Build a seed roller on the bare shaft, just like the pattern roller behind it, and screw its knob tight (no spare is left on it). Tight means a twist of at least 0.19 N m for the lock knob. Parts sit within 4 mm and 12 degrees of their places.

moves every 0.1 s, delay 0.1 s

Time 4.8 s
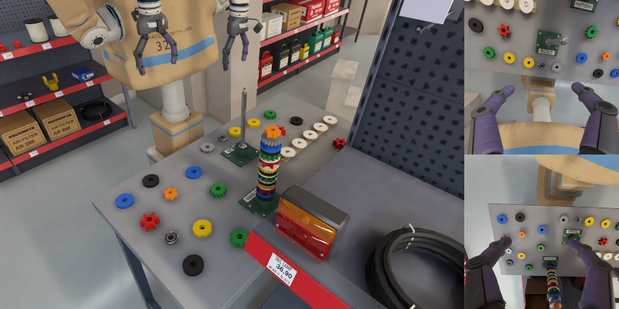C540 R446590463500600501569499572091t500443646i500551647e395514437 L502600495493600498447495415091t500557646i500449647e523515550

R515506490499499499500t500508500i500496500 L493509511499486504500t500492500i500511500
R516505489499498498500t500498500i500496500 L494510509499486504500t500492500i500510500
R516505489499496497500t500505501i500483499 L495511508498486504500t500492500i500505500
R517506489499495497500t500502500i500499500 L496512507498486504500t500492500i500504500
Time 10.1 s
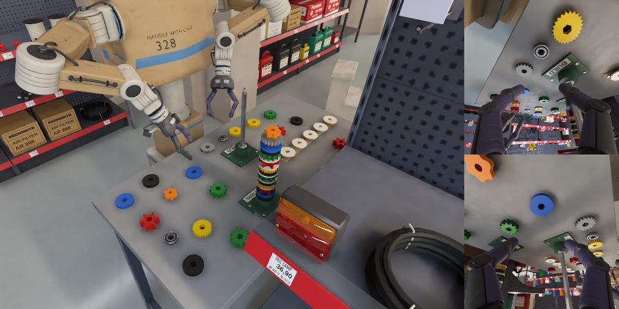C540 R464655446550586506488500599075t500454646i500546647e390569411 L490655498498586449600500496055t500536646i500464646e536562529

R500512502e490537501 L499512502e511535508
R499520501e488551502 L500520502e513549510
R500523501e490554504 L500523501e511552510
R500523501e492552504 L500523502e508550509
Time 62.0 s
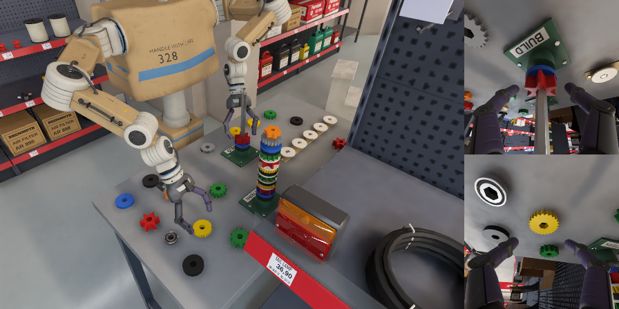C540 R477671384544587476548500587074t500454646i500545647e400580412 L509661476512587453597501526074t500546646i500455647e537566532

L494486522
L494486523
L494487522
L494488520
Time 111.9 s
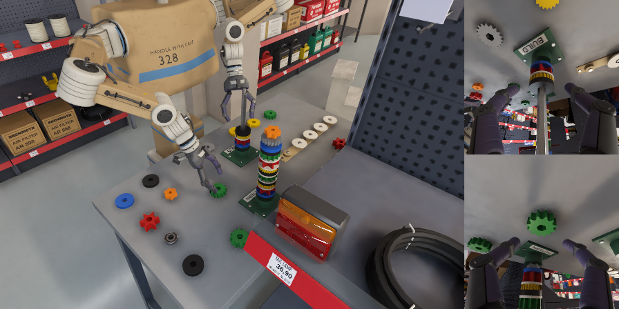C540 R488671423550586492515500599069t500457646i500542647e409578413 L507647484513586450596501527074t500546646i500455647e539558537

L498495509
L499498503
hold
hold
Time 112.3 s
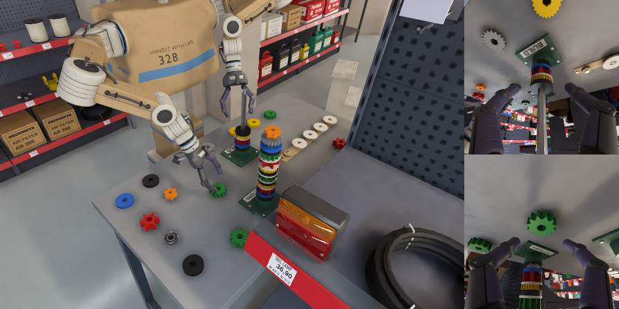C540 R488671423550586492515500599069t500457646i500542647e409578414 L506645487513586451596501527074t500546646i500455647e538554538

hold
hold
L499499502
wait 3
L507501501
L516504501
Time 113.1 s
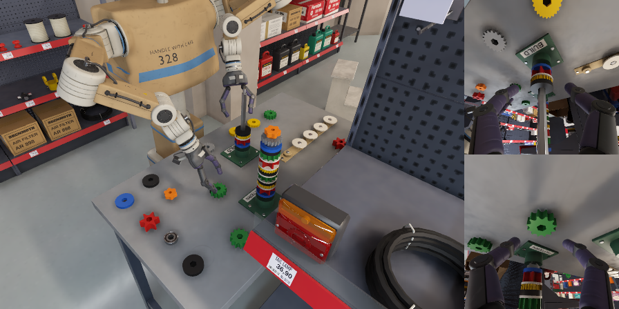C540 R488671423550586492515500599069t500457646i500542647e409578414 L506646487513586451596501527074t500546646i500455647e538554538

L527508502500501500500
L534510502500503500500
L539511501500505500500
L543512501499506500500
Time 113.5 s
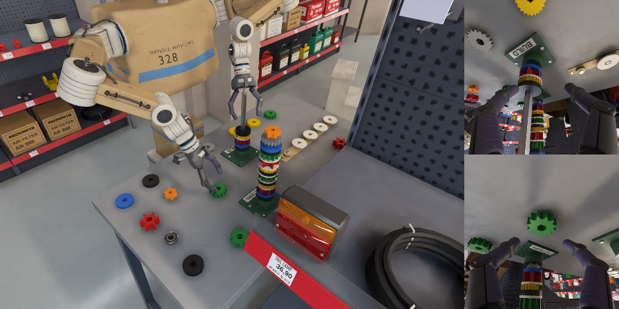C540 R488671423550586492515500599069t500457646i500542647e409578414 L516649487512586451597501525074t500546646i500455647e546559546

L542512501499507500500
L543513502499508500500e518518537
L544512501499509500500
L543512501499509500500
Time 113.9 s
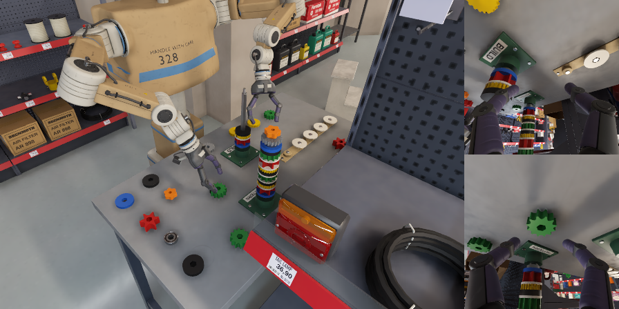C540 R488671423550586492515501599069t500457646i500542647e409578414 L533655487507586450599501515074t500546646i500455647e557568562

L543512501500509499500
L542512501500508499500
L542512500499507500500
L542513500499507500500
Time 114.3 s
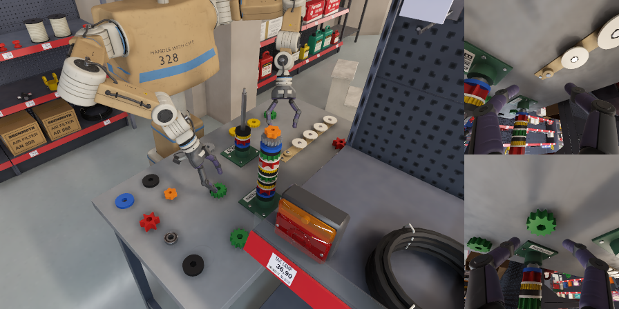C540 R488671423550586492515501599069t500457646i500542647e409578413 L549659487501586450600501504074t500546646i500455647e560573571

L536514501
L527514500500502499500
L516514500500501499500
L506513500
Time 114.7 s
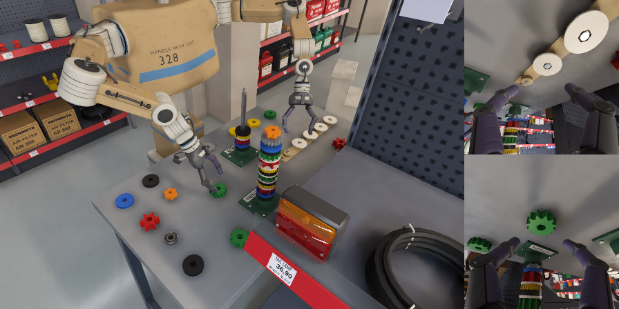C540 R488671423550587492515501599069t500457646i500542647e409578413 L566666487497586449600502496074t500546646i500455647e560578571

L500507501
L498502501
hold
hold
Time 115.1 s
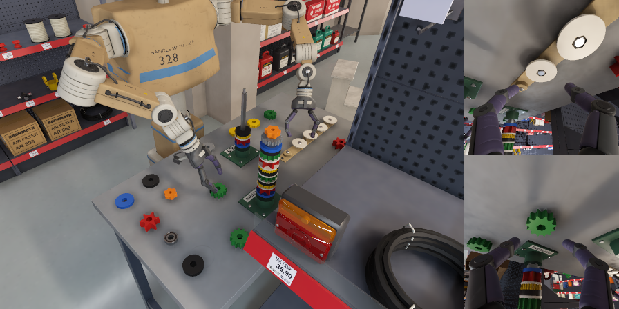C540 R488671423550586492515501599069t500457646i500542647e409578413 L568670487497586449600501496074t500546646i500455647e560581570

hold
hold
L499498500
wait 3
L499504500
L499510499
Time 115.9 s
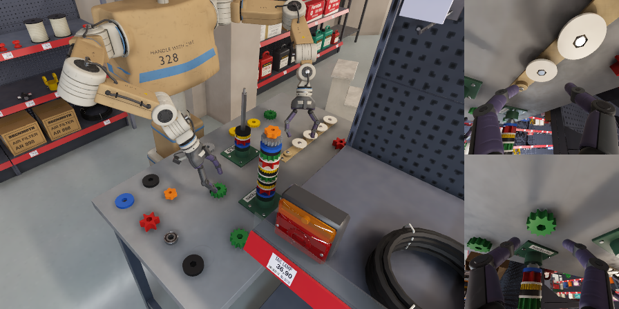C540 R488671423550586492515501599069t500457646i500542647e409578413 L568670486497586449600501496074t500546646i500455647e560581570

L500514499
L500515500
L499514501e498508492
L499511501
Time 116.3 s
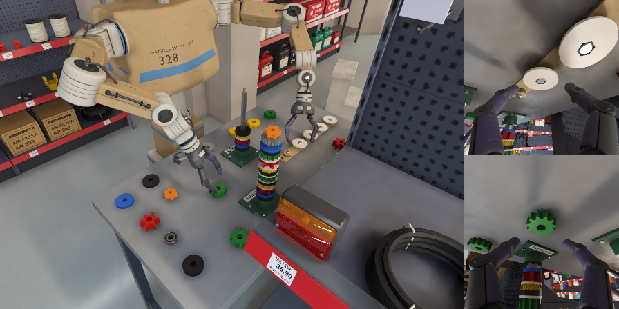C540 R488671423550587492515501599069t500457646i500542647e409578413 L568677486497586449600501496074t500546646i500455647e560585568

L499505501
L499501501
hold
hold
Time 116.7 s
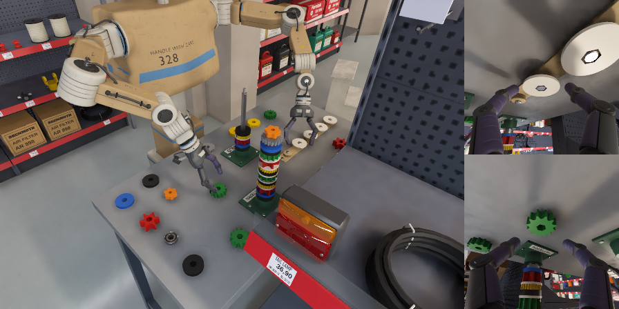C540 R488671423550587492515501599069t500457646i500542647e409578413 L568679486497586449600501496074t500546646i500455647e559586567

L500499502
L500500503
hold
hold
hold
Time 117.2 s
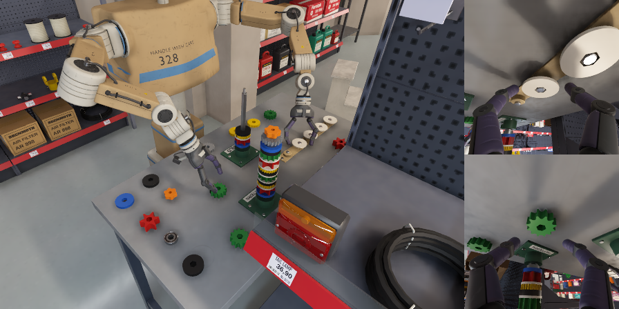C540 R488671423550587492515501599069t500457646i500542647e409578413 L568680487497586449600501496074t500546646i500455647e559586567

Lt500488500i500512500
hold
Lt500488500i500512500
Lt500499500i500502500
Lt500497499i500507499
Lt500493499i500512498
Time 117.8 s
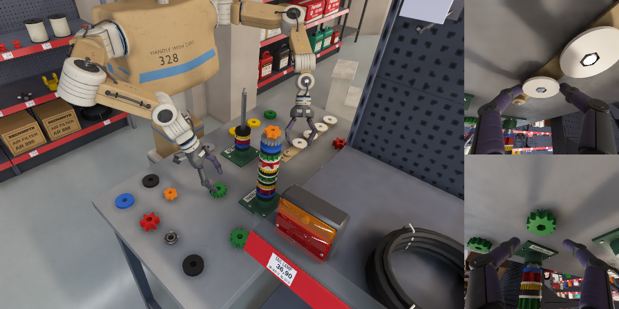C540 R488671423550586492515501599069t500457646i500542647e409578413 L568680486497586449600501496057t500536646i500463647e559586567

Lt500491498i500513497
Lt500490498i500514497
Lt500490498
Li500514498
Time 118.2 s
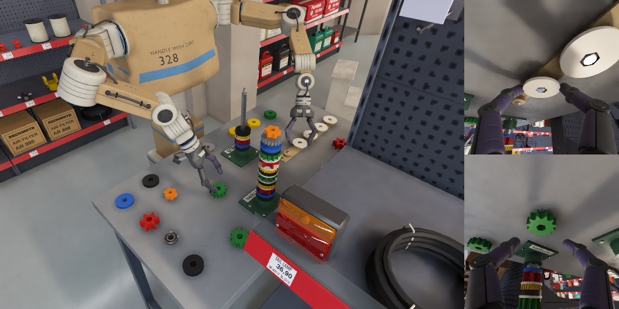C540 R488671423550587492515501599069t500457646i500542647e409578413 L568680486497586449600501496055t500536646i500464646e559586567

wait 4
L499497501
L499496501
L499494500
L499492500
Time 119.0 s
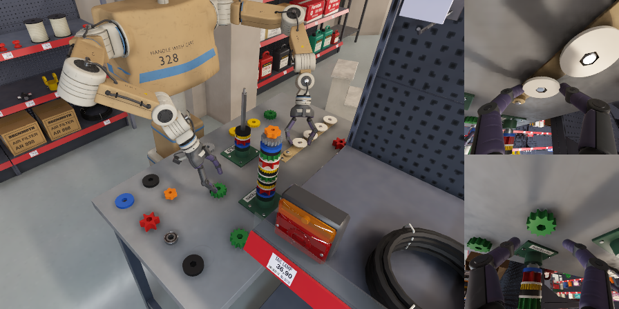C540 R488671423550586492515501599069t500457646i500542647e409578413 L568679487497586449600501496055t500536646i500464646e559586567

L499488501
L499484501
L497479500
L495475500
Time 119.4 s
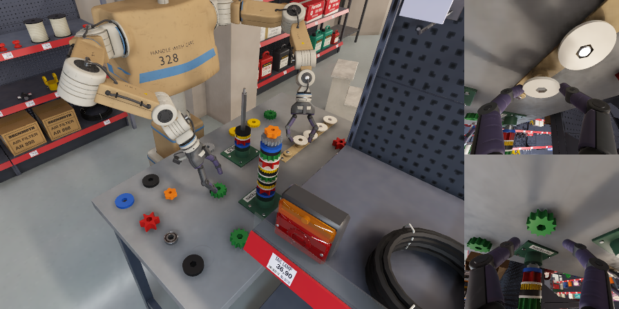C540 R488671423550587492515501599069t500457646i500542647e409578413 L569675486497586449600501496055t500536646i500464646e560583568

L490471499500499500500
L486467498500498500500
L481465497500497500500
L478462496500496500500e497476498
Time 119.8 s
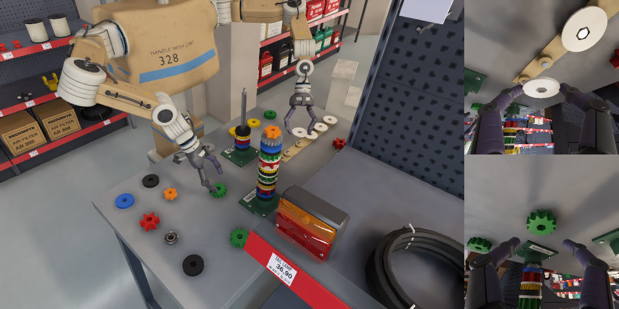C540 R488671423550586492515501599069t500457646i500542647e409578413 L565664486498586449600501497055t500536646i500464646e560577571

L477460495500495500500
L477460494501495501500
L477461494501494501500
L477460495501494500500
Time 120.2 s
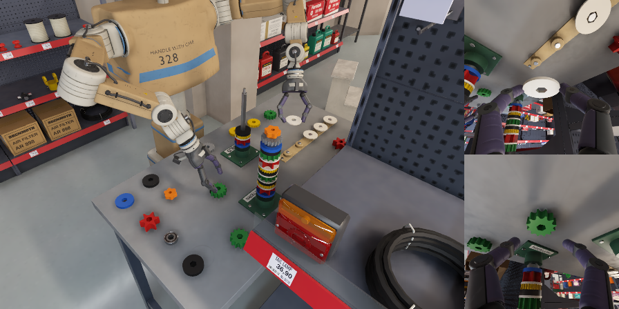C540 R488671423550586492515501599069t500457646i500542647e409578413 L557649484501586449600501504055t500536646i500464646e559567571

L476460495500494500500
L475459495500494500500
L475459496500493500500e486472488
L475459496500493500500
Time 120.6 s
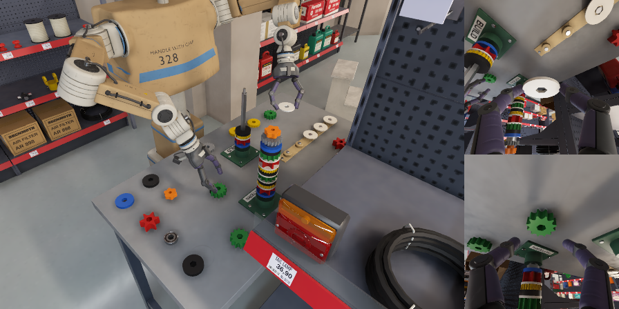C540 R488671423550586492515501599069t500457646i500542647e409578413 L548633481506586449599501513055t500536646i500464646e555557568

L475460496501494500500
L475459496501494501500
L474462496500494501500
L471465495500495500500
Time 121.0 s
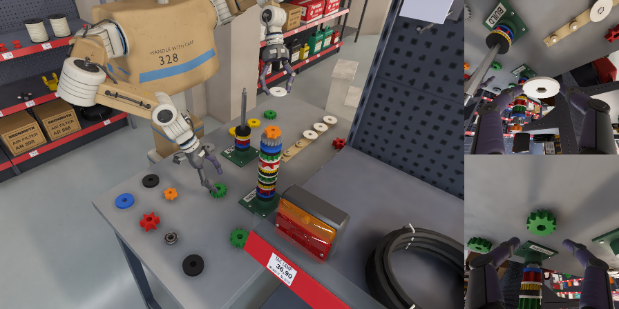C540 R488671423550586492515501599069t500457646i500542647e409578413 L538616479511586450597501523055t500536646i500464646e549546564

L465474494500496500500e476478482
L461482493500497500500
L461491493500498500500
L464497493
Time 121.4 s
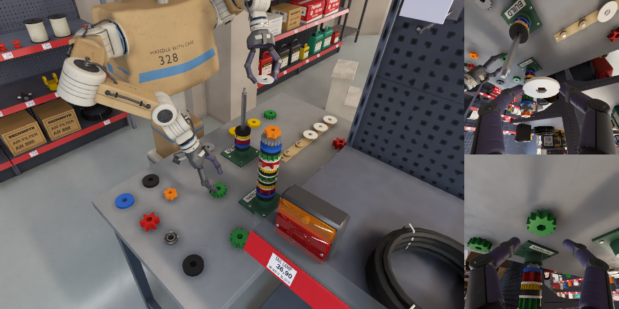C540 R488671423550586492515500599069t500457646i500542647e409578414 L524606477514586451596501529055t500536646i500464646e539536558

L471501495
L477503497
L486506499
L494508500
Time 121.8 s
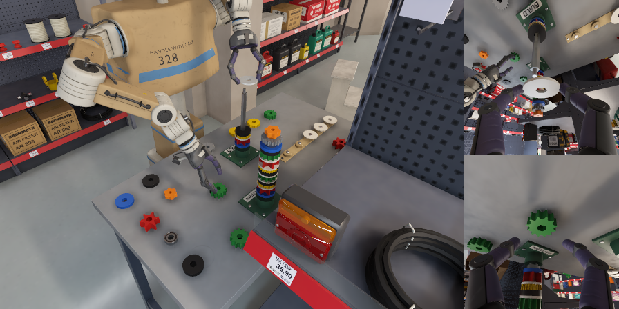C540 R488671423550586492515500599069t500457646i500542647e409578414 L512606474515586451595501530055t500536646i500464646e532534551

hold
L500501502
hold
hold
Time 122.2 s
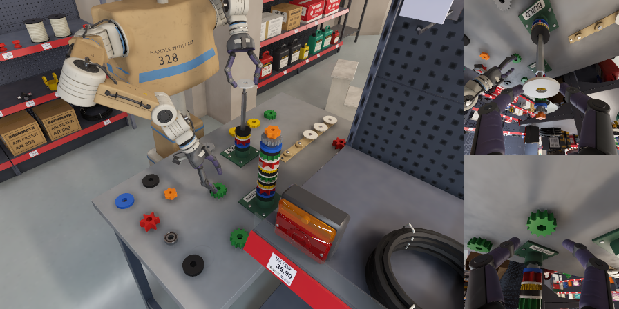C540 R488671423550586492515500599069t500457646i500542647e409578414 L510608473514586451596501530055t500536646i500464646e532535549

hold
hold
L500499502
L501499503
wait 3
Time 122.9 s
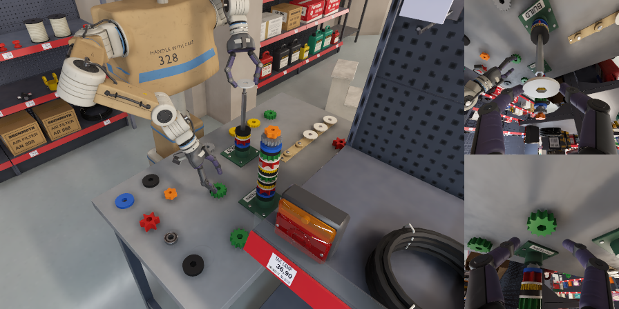C540 R488671423550586492515500599069t500457646i500542647e409578414 L511608474514586451596501530055t500536646i500464646e532535549

hold
L498501500500499500500
L497503500
L497504500500499500500
L499504501
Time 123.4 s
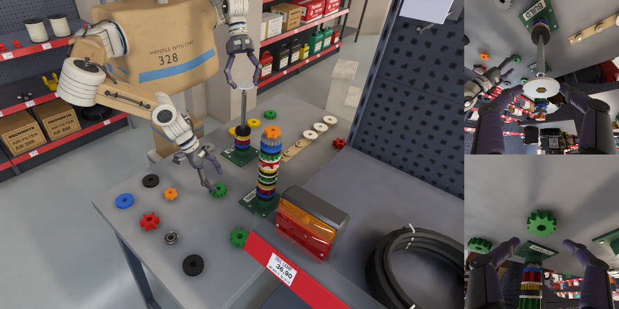C540 R488671423550586492515500599069t500457646i500542647e409578414 L510609473515586451595501530055t500536646i500464646e532536548

L500504502
L500504502
L500504502
L500504502
